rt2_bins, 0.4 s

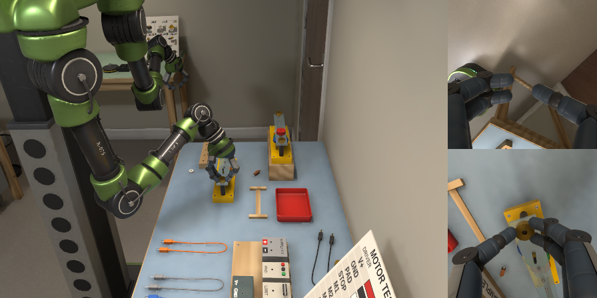R 377 66 97, -1 0 -100, -98 22 1, 15, tips 0 -16 144, 12 16 146, -12 16 146. L 100 759 142, 0 0 -100, 85 53 0, 22, tips 0 20 130, 12 -19 130, -12 -19 131. Base. Camera 499 -1005 851, -9 85 -51, 100 7 -5

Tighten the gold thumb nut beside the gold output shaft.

0 127 128 128 128 128 117 254 128 128 128 128 128 128 128 128 128 128 128 128 128 128 128 210 128 128 128 128 128 128 128 128 128 128 128 128
